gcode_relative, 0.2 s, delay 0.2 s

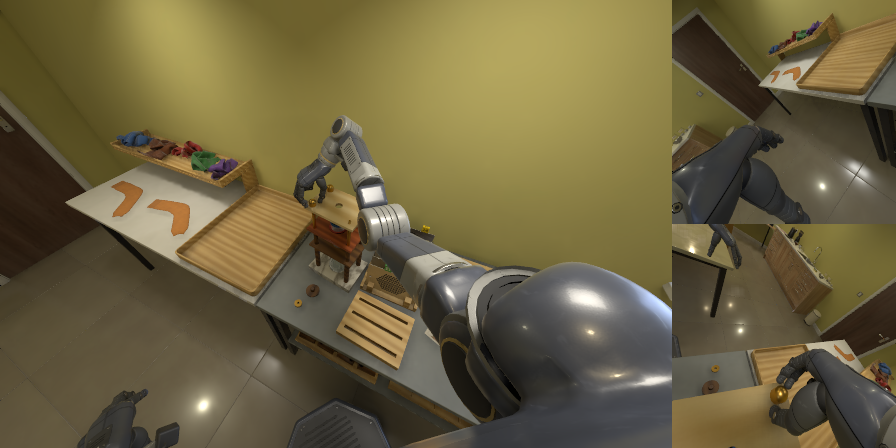R 645 -212 388, 0 0 -100, 17 99 0, 31, tips 15 24 124, 24 70 126, 6 69 125, -10 40 66, -22 39 60. L 296 294 254, 12 4 -99, -95 -28 -13, 96, tips 15 12 123, 21 -106 124, 4 -106 125, -13 -107 122, -28 -104 102. Base. Head -26 46. Camera 106 -36 861, 63 -30 -72, -44 -90 0

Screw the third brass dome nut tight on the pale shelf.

T1 G91 G1 X-0.3 Y-0.2 Z-0.7 A-0.2 B-0.4 C-1.4 S20.7
T1 M100 (thumb) -0.2 4.9 0.0
T1 M100 (index) 0.0 -7.1 -1.0
T1 M100 (middle) 0.0 -4.2 -0.1
